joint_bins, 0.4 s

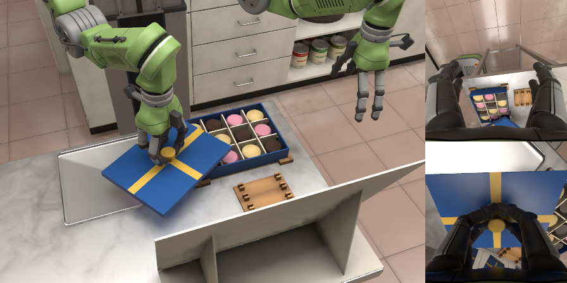R joints -24 -13 59 71 110 157 9, 448 -39 971, 2 -2 -100, -60 80 -3, 0, tips 19 -3 146, 18 7 146, -18 17 145, -18 -16 145. L joints 29 -13 79 52 75 -165 -141, 447 401 1035, 0 0 -100, 99 -13 0, 126, tips 19 73 147, 18 -74 146, -18 -74 146, -18 74 146. Torso joints 786. Base. Camera 1014 -100 1630, -64 19 -75, 28 96 1

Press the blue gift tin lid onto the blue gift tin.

82 153 99 136 107 147 214 0 128 128 128 128 128 128 128 128 128 128 128 128 128 128 128 128 128 128 128 255 128 128 128 128 128 128 128 128 128 128 128 128 128 128 128 128
